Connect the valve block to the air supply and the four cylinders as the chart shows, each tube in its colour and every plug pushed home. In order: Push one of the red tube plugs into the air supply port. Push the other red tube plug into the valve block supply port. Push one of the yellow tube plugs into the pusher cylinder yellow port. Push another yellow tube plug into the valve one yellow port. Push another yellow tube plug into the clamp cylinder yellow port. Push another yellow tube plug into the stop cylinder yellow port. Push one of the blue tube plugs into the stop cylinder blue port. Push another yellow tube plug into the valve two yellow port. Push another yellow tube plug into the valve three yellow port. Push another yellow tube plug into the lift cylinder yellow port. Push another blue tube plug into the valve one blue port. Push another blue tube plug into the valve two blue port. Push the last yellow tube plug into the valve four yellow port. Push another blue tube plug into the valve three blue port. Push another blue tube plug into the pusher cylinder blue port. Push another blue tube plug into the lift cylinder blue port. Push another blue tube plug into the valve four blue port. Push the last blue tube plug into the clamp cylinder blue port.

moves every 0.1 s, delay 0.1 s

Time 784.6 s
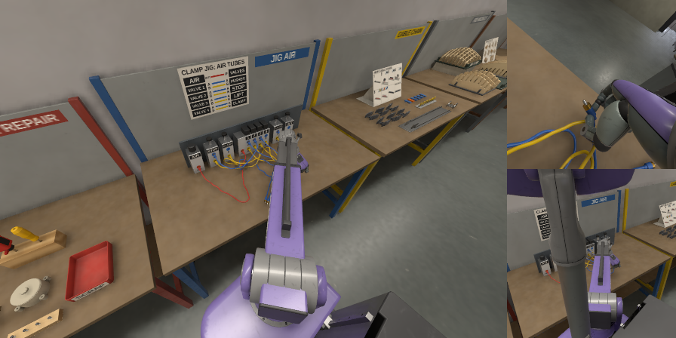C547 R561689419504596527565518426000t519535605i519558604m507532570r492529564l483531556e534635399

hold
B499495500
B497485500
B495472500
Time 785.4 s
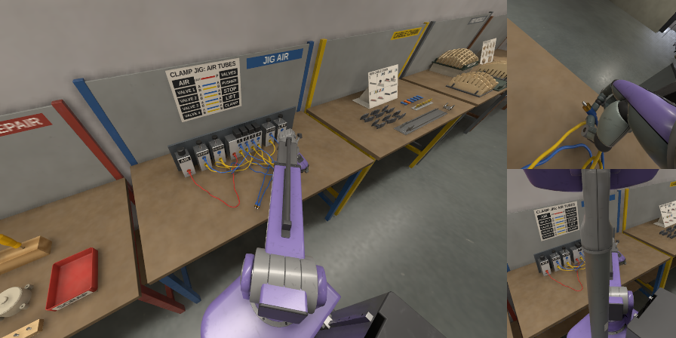C547 R567686422504596527566518427000t517536605i519558604m507532570r492529564l483531556e541631402

B488435500
B488434500
B488435500
B488439500
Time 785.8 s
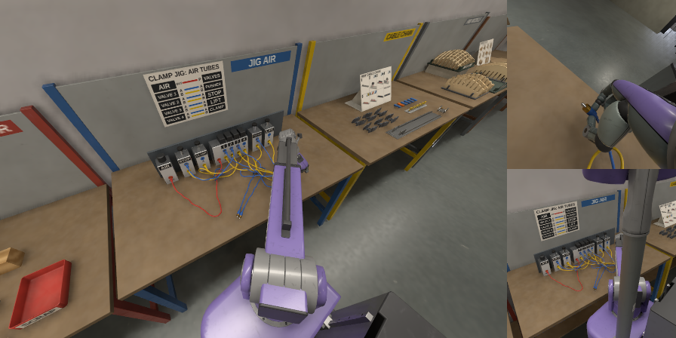C547 R569687424504596527565518426000t516536604i519558604m507532570r492529564l483531556e542632405

B489444500
B491452500
B493462499
B495474499
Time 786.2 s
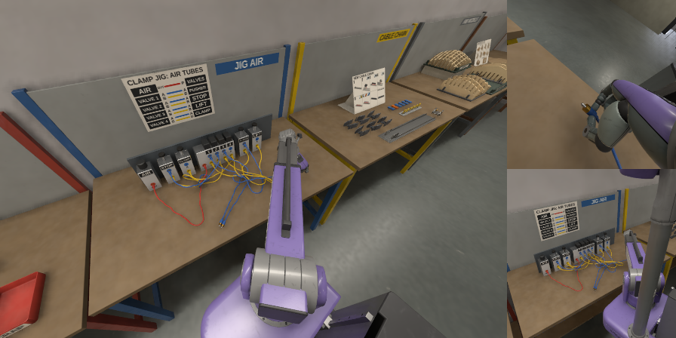C547 R565685423504596527566518427000t516536604i519558604m507532570r492529564l483531556e538630403

B497485500
hold
hold
hold
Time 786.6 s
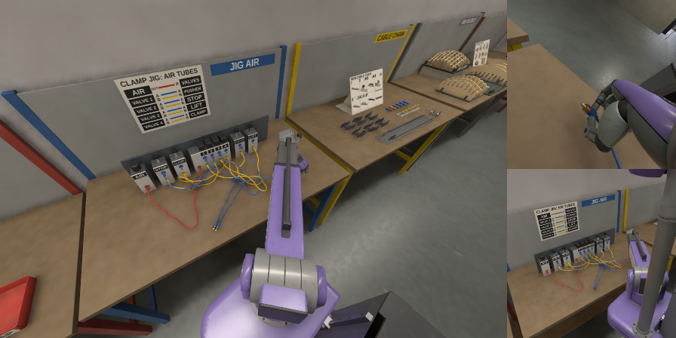C547 R561685422504596527566518427000t516536604i519558604m507532570r492529564l483531556e534630402

hold
hold
Rt504517489
hold
